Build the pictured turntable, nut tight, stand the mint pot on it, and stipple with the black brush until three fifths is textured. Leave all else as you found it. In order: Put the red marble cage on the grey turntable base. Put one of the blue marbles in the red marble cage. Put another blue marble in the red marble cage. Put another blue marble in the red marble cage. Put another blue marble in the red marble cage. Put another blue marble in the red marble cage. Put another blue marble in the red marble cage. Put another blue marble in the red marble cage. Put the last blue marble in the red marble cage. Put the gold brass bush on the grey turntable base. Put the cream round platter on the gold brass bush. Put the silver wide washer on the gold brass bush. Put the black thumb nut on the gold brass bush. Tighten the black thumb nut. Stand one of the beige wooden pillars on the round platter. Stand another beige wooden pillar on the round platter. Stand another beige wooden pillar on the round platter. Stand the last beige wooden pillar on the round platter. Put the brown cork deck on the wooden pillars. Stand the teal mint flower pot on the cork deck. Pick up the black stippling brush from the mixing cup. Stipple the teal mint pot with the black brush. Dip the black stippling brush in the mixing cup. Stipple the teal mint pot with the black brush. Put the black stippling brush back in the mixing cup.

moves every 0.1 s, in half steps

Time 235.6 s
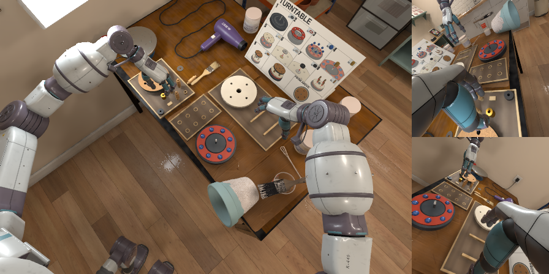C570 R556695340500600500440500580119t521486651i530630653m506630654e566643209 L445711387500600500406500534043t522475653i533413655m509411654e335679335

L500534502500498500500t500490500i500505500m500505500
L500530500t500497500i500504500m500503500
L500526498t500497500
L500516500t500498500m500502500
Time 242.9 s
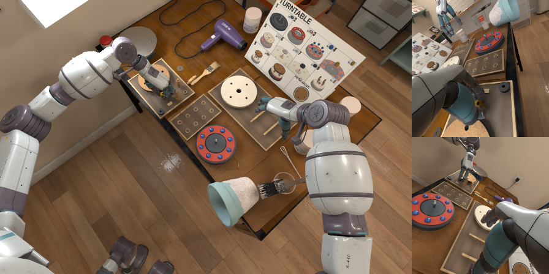C570 R556695340500600500440500580119t521486651i530630653m506630654e566643209 L444724388500600500406500533012t522459653i534428654m509424654e334683333

L500478502t501490497i499505499m500506498
L500482502t501489497
L500488502
L502492500
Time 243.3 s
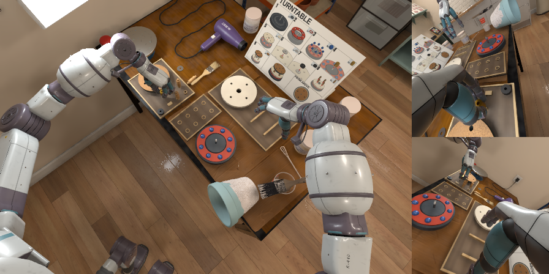C570 R556695340500600500440500580119t521486651i530630653m506630654e566643209 L444719388500600500406500533011t522458653i533428655m509424654e334682334

hold
L500498500
hold
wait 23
L500488500
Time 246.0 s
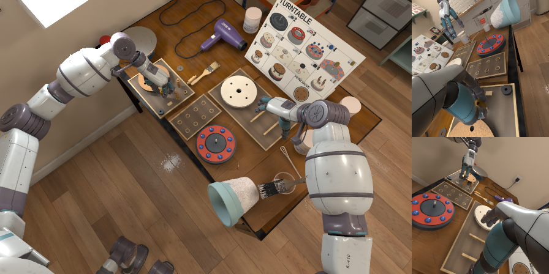C570 R556695340500600500440500580119t521486651i530630653m506630654e566643209 L445719388500600500406500533011t522458653i533428655m509424654e334682334

L500476500
L500460500
L500452496500498500500
L510446488500492500500e496474504
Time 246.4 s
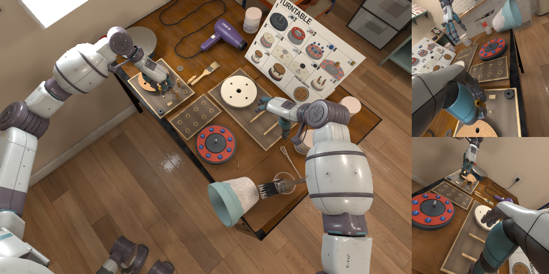C570 R556695340500600500440500580119t521486651i530630653m506630654e566643209 L445712388500600500406500533011t522458653i533428655m509424654e334679335

L523448477500486500500
L541464461500478500500
L553486449500470500500
L561498443500466500500
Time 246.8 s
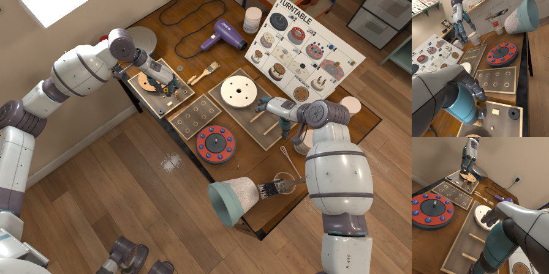C570 R556695340500600500440500580119t521486651i530630653m506630654e566643209 L452705381499600500402499519011t522458653i533428655m509424654e333677335

L561496441500466498500e498500500
L559496439500466498500
L557498439500466498500
L559498439500466498500
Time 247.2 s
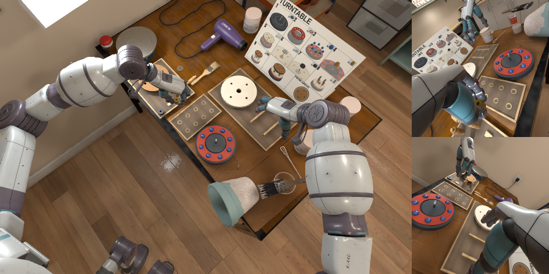C570 R556695340500600500440500580119t521486651i530630653m506630654e566643209 L465704367499600500400499492011t522458653i533428655m509424654e334677335

L559498441500466498500
L561498441500466500500e532500507
L561496439500466500500
L561496439500468500500
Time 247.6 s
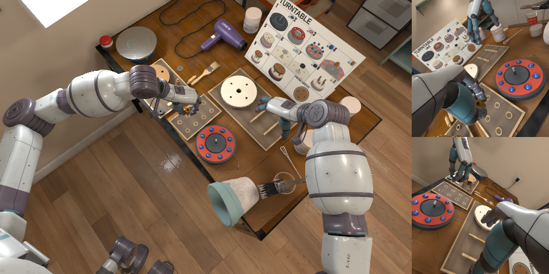C570 R556695340500600500440500580119t521486651i530630653m506630654e566643209 L476704357499600499404499471011t522458653i533428655m509424654e341677337

L561496443502466498500
L561498445502466500500e560502509
L561500443500466500500
L559498441500466500500
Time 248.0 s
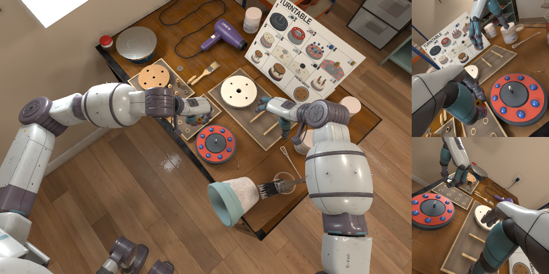C570 R556695340500600500440500580119t521486651i530630653m506630654e566643209 L489704344500600499415499447011t522458653i533428655m509424654e353678338

L557498441500466500500
L555498443502468500500
L553500447502472500500e580500498
L545504455502476500500
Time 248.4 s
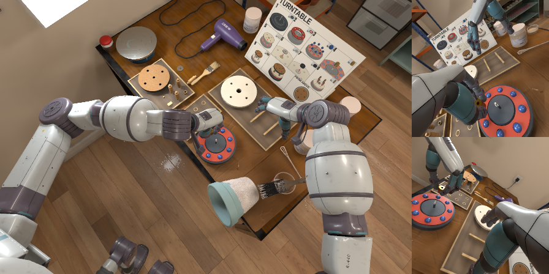C570 R556695340500600500440500580119t521486651i530630653m506630654e566643209 L500704333500600500429500430011t522458653i533428655m509424654e369680338

L537508465500480500500
L522518479
L508526494500496502500
L500522500
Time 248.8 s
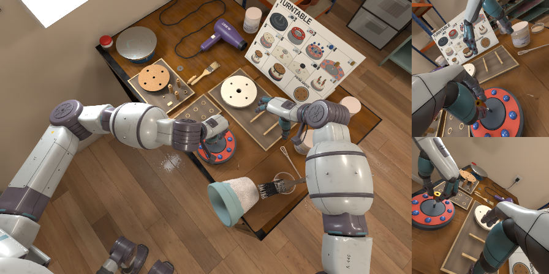C570 R556695340500600500440500580119t521486651i530630653m506630654e566643209 L504707329500600500434500425011t522458653i533428655m509424654e377681337

L500512500
hold
L500500500
hold
hold
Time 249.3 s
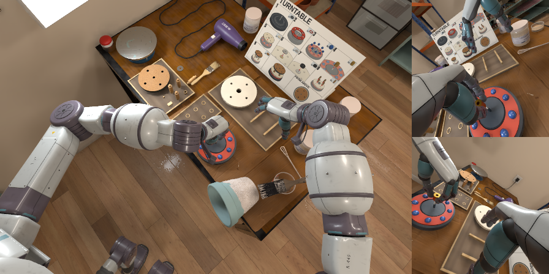C570 R556695340500600500440500580119t521486651i530630653m506630654e566643209 L504708329500600500434500425011t522458653i533428655m509424654e377682336

hold
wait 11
Lt500491497i499505498
hold
hold
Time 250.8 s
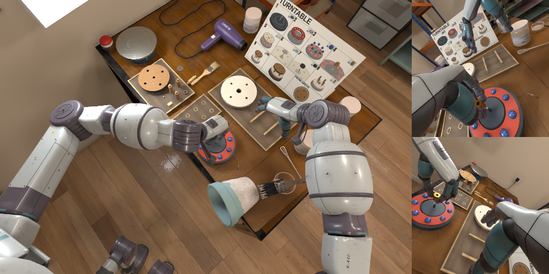C570 R556695340500600500440500580119t521486651i530630653m506630654e566643209 L504708329500600500434500425011t521458653i533429654m509424654e377682336

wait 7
L502500500
L504502498
L504504496
L504504496
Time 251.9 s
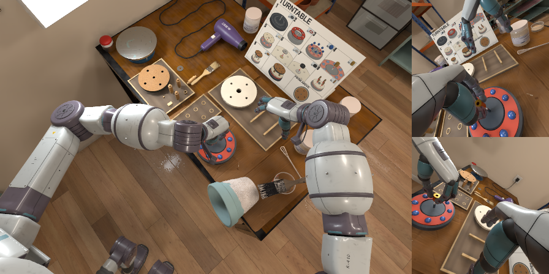C570 R556695340500600500440500580119t521486651i530630653m506630654e566643209 L504709329500600500434500425011t521459653i533429654m509424654e378682336

hold
hold
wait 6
Lt502490497m500507497
hold
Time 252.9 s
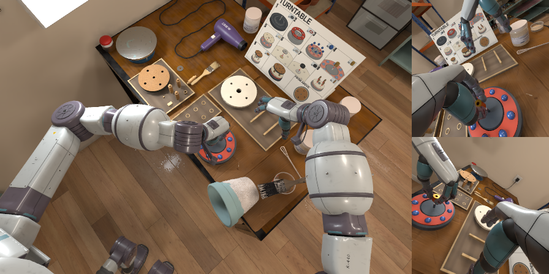C570 R556695340500600500440500580119t521486651i530630653m506630654e566643209 L505709328500600500434500425011t521459653i533429654m509425654e378683336

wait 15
L500500498
hold
L502502498
hold
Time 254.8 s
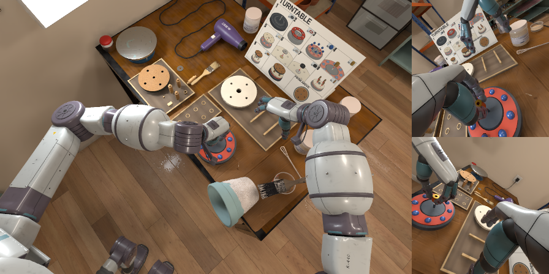C570 R556695340500600500440500580119t521486651i530630653m506630654e566643209 L505709328500600500434500425011t522459653i533429654m509425654e378683336

L500504500
L500504500
L500506500
L500506500
